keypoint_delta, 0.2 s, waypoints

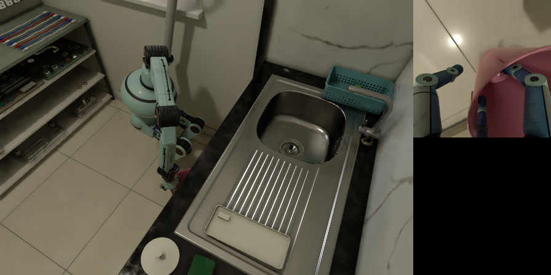R -218 1483 826, 3 99 12, 100 -4 2, 79, tips 0 -48 147, 41 24 147, -41 24 147. Base. Camera 1714, -1 77 64, 100 1 0

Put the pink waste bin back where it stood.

R500500500t500501500i500500500m500500500
